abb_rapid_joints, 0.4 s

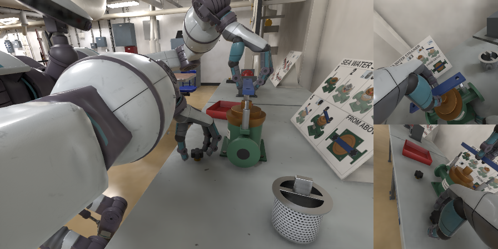R joints 130 53 -90 140 -118 70 -119, 558 -54 29, 0 0 -100, 85 53 0, 56, tips 22 20 153, 30 96 154, 6 96 155. L joints 132 35 -69 112 70 -94 60, 714 11 221, 0 0 -100, -97 23 0, 23, tips 21 -36 153, 29 -79 154, 5 -79 154. Torso joints 280. Camera 574 -556 323, -8 92 -38, 100 7 -4
T_ROB_R: MoveAbsJ [130.3,53.1,-90.5,140.3,-117.7,69.6,-119.2], vmax, fine, tool0;
T_ROB_R: g_MoveTo 55.8;
T_ROB_R: Set_thumb [21.6,19.9,153.4];
T_ROB_R: Set_index [30.1,96.1,154.2];
T_ROB_R: Set_middle [5.6,96.1,154.7];
T_ROB_L: MoveAbsJ [131.7,34.8,-68.8,112.5,70.2,-94.0,60.3], vmax, fine, tool0;
T_ROB_L: g_MoveTo 22.5;
T_ROB_L: Set_thumb [21.3,-36.4,152.6];
T_ROB_L: Set_index [29.1,-79.3,153.9];
T_ROB_L: Set_middle [5.3,-79.4,154.4];
Set_torso [280.3];

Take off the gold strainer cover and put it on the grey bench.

T_ROB_R: MoveAbsJ [134.0,52.4,-88.2,139.4,-112.2,71.7,-119.2], vmax, fine, tool0;
T_ROB_R: g_MoveTo 56.0;
T_ROB_R: Set_thumb [21.7,20.0,153.5];
T_ROB_R: Set_index [30.1,95.9,154.2];
T_ROB_R: Set_middle [5.5,96.0,154.8];
T_ROB_L: MoveAbsJ [132.2,36.3,-67.7,111.6,71.3,-94.1,58.0], vmax, fine, tool0;
T_ROB_L: g_MoveTo 7.5;
T_ROB_L: Set_thumb [22.8,-55.2,146.8];
T_ROB_L: Set_index [29.0,-66.8,150.1];
T_ROB_L: Set_middle [6.5,-72.0,151.4];
